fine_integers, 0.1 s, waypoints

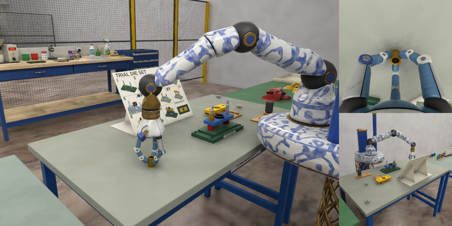R 397 498 30, 0 0 -100, 100 0 0, 22, tips 0 -18 146, 16 9 146, -17 10 146. Base. Camera -200 1027 442, 66 -69 -30, -72 -70 1
39705,49778,2990,22175,22215,-20,2158,0,-1829,14621,1612,933,14640,-1687,968,14610,0,0,0

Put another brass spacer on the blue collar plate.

39707,49782,2994,22175,22216,-19,415,0,-797,14173,266,116,13906,-389,251,13931,16,-3,1
